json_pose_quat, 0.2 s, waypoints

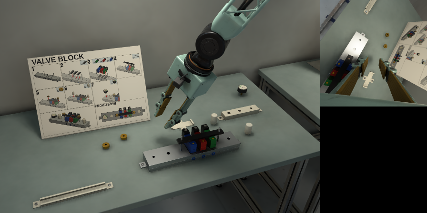R 591 -510 129, 30 -27 -91, 34 -86 37, 45. Camera 928 338 823, -28 -76 -58, -94 34 1
{"arm": {"position": [0.591, -0.510, 0.129], "rotation": [0.169, 0.958, 0.198, 0.122], "gripper": 0.045}}

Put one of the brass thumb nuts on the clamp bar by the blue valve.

{"arm": {"position": [0.636, -0.537, 0.119], "rotation": [0.162, 0.944, 0.265, 0.107]}}
